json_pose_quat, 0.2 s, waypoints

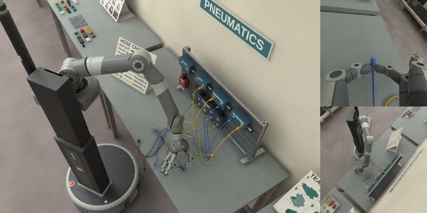R 6 -691 53, -58 -43 -69, -69 71 14, 6, tips 0 -17 158, 30 108 170, 0 12 160, -30 106 171. Base. Camera -719 -960 1515, 57 31 -76, 46 -89 -2
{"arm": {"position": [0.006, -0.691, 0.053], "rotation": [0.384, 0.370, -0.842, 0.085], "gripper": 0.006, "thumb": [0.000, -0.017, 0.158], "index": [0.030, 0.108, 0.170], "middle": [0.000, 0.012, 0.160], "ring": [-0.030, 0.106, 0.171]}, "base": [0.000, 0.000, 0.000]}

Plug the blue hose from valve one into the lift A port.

{"arm": {"position": [0.007, -0.682, 0.067], "rotation": [0.386, 0.386, -0.833, 0.087], "gripper": 0.000, "thumb": [0.000, -0.008, 0.153], "index": [0.030, 0.112, 0.167], "middle": [0.000, -0.001, 0.153], "ring": [-0.030, 0.103, 0.172]}}
